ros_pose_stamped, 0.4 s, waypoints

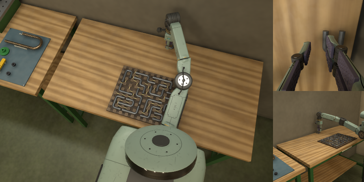R 888 121 61, -1 0 -100, 100 0 -1, 29. Base. Camera 8 12 1332, 36 15 -92, 31 -95 -3
pose: {position: {x: 0.8883, y: 0.1208, z: 0.0610}, orientation: {x: -0.708, y: -0.706, z: 0.003, w: 0.006}}
gripper: {position: 0.0294}
base: {forward: 0.0000, left: 0.0000, turn_left: 0.000}

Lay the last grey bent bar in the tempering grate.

pose: {position: {x: 0.9034, y: 0.1234, z: 0.0474}, orientation: {x: -0.708, y: -0.706, z: -0.001, w: 0.000}}
base: {forward: 0.0000, left: 0.0002, turn_left: 0.000}
